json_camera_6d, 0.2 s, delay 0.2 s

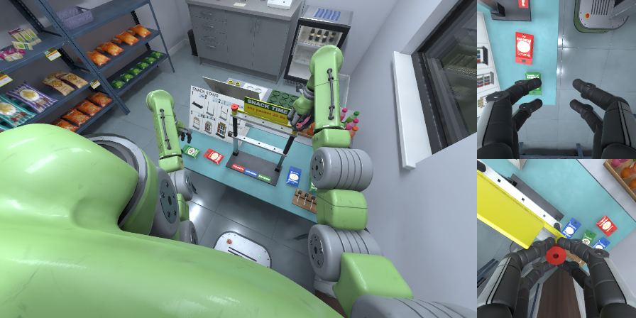R 247 -139 666, -1 52 86, 96 -23 14, 1, tips 19 -9 145, 18 9 145, -18 7 145, -18 -9 145. L -275 -69 774, 0 51 86, -40 79 -47, 45, tips 18 31 146, 18 -30 146, -18 -30 146, -18 30 146. Base. Camera 917, 0 -51 -86
{"right": {"position": [0.247, -0.139, 0.666], "rotation": [-0.267, -0.826, 0.496, 0.964, -0.225, 0.143], "gripper": 0.001, "thumb": [0.019, -0.009, 0.145], "index": [0.018, 0.009, 0.145], "middle": [-0.018, 0.007, 0.145], "ring": [-0.018, -0.009, 0.145]}, "left": {"position": [-0.275, -0.069, 0.774], "rotation": [0.918, 0.341, -0.204, -0.397, 0.789, -0.469], "gripper": 0.045, "thumb": [0.018, 0.031, 0.146], "index": [0.018, -0.030, 0.146], "middle": [-0.018, -0.030, 0.146], "ring": [-0.018, 0.030, 0.146]}, "base": [0.000, 0.000, 0.000]}

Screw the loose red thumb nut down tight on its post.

{"right": {"position": [0.246, -0.140, 0.664], "rotation": [-0.063, -0.854, 0.517, 0.998, -0.053, 0.034], "gripper": 0.000, "thumb": [0.018, -0.001, 0.142], "index": [0.018, -0.003, 0.140], "middle": [-0.018, -0.004, 0.140], "ring": [-0.018, 0.001, 0.140]}, "left": {"position": [-0.275, -0.069, 0.774], "rotation": [0.918, 0.341, -0.204, -0.397, 0.789, -0.470], "gripper": 0.045, "thumb": [0.018, 0.031, 0.146], "index": [0.018, -0.030, 0.146], "middle": [-0.018, -0.030, 0.146], "ring": [-0.018, 0.029, 0.146]}, "base": [0.000, 0.000, 0.000]}
